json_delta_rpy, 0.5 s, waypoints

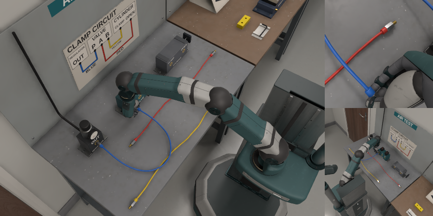R 194 -584 56, -59 -8 -80, 80 8 -60, 10, tips 15 34 124, 20 59 126, 4 59 125. Base. Camera 732 -55 1238, -43 -31 -85, -58 82 -1

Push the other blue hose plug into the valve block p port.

{"arm": {"position": {"x": -0.9, "y": -6.8, "z": 1.0}, "rotation": {"roll": 0.0, "pitch": 0.0, "yaw": -0.5}, "grip": 0.00, "thumb": {"thumb_x": 4.1, "thumb_y": 35.0, "thumb_z": -17.0}, "index": {"index_x": -1.0, "index_y": -24.0, "index_z": -11.0}, "middle": {"middle_x": 1.0, "middle_y": -14.0, "middle_z": -7.0}}, "base": {"forward": 0.1, "left": 0.0, "turn_left": 0.0}}
